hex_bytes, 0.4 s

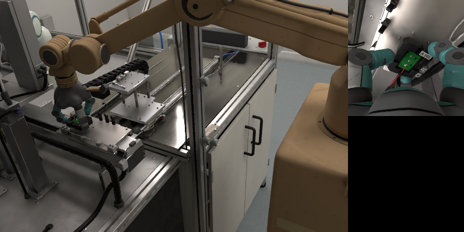R -333 550 866, 3 100 4, -52 5 -86, 65, tips 0 -31 115, 42 24 119, -42 24 119. Camera 702, -4 55 83, 100 8 0

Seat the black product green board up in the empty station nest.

80B805899800800800A00800800800800800800800800800
